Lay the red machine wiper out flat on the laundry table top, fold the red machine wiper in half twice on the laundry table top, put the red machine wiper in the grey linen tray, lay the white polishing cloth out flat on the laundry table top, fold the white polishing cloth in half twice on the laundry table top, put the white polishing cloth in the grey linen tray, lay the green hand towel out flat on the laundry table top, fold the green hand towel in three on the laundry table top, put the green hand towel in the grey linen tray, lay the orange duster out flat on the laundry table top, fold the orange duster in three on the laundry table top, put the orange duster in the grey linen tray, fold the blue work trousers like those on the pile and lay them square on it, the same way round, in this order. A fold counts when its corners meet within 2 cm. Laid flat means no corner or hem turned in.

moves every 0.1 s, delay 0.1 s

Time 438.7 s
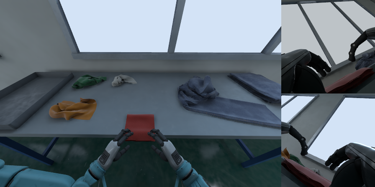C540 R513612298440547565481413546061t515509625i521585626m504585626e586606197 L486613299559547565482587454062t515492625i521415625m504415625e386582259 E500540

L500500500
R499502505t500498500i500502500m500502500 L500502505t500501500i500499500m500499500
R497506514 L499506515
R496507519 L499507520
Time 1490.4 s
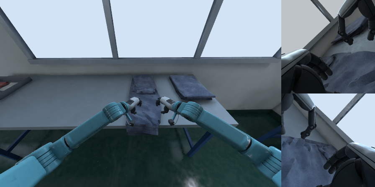C540 R530614348480592535459460582039t515520624i521574626m504574626e605587267 L493614348521591535456541420040t515481624i521425625m504425625e415596273 E500540

R488497467513501508500t500494500i500506500m500506500 L480496466512497491500t500505500i500495500m500495500
R489498467512501508500t500499500i500501500m500501500 L481499465512497492500t500502500i500498500m500498500
R492503467512501508500t500494500i500506500m500506500 L485504466512497493500t500506500i500494500m500495500
R495509467512501507500t500498500i500501500m500501500 L489509467511497494500t500502500i500498500m500498500
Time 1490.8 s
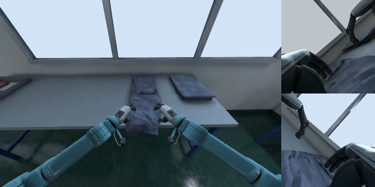C540 R525612333469579553467439572049t515515625i521579626m504579626e605599245 L485613332530579553467561428050t515485624i521420625m504420625e405605247 E500540

R497512468511502506500t500493500i500506500m500506500 L491511467511498494500t500506500i500494500m500494500
R498513468511502506500t500498500i500501500m500501500 L492511468512498494500t500502500i500499500m500498500
R498512467511502506500t500494500i500506500m500507500 L492511468512498494500t500507500i500494500m500494500
R497514468511502506500t500498500i500502500m500502500 L493513468511498494500t500502500i500498500m500498500
